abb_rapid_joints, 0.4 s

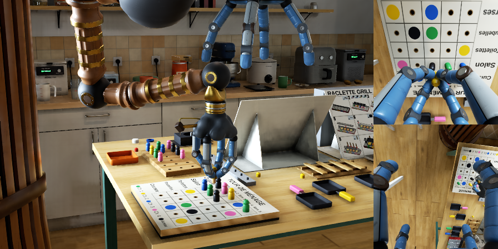R joints 11 68 -68 104 72 -115 -5, 581 92 477, 0 0 -100, 0 100 0, 195, tips 0 -110 179, 109 0 179, 0 109 179, -109 0 179. L joints -53 -23 54 121 20 -106 1, 423 351 116, -1 0 -100, -99 11 1, 12, tips 0 15 177, 16 0 177, 0 -16 178, -16 0 177. Torso joints 650. Camera 748 -871 551, -31 92 -23, 95 32 0
T_ROB_R: MoveAbsJ [10.9,68.2,-67.9,103.8,72.0,-115.4,-5.4], vmax, fine, tool0;
T_ROB_R: g_MoveTo 195.4;
T_ROB_R: Set_thumb [0.0,-109.6,178.9];
T_ROB_R: Set_index [109.4,-0.1,179.0];
T_ROB_R: Set_middle [0.0,109.4,179.0];
T_ROB_R: Set_ring [-109.4,-0.1,179.0];
T_ROB_L: MoveAbsJ [-53.0,-23.4,53.9,120.6,19.5,-105.6,0.5], vmax, fine, tool0;
T_ROB_L: g_MoveTo 11.8;
T_ROB_L: Set_thumb [0.0,15.2,177.3];
T_ROB_L: Set_index [15.5,-0.2,177.0];
T_ROB_L: Set_middle [-0.5,-16.2,177.7];
T_ROB_L: Set_ring [-16.0,0.3,177.3];
Set_torso [650.2];

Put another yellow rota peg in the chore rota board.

T_ROB_R: MoveAbsJ [10.8,68.2,-67.9,103.9,72.1,-115.4,-5.3], vmax, fine, tool0;
T_ROB_L: MoveAbsJ [-57.3,-16.6,55.6,116.6,14.3,-106.4,0.5], vmax, fine, tool0;
T_ROB_L: g_MoveTo 0.2;
T_ROB_L: Set_thumb [0.0,-8.2,161.4];
T_ROB_L: Set_index [-15.5,1.8,154.0];
T_ROB_L: Set_middle [0.6,17.8,152.7];
T_ROB_L: Set_ring [17.7,-0.6,152.5];
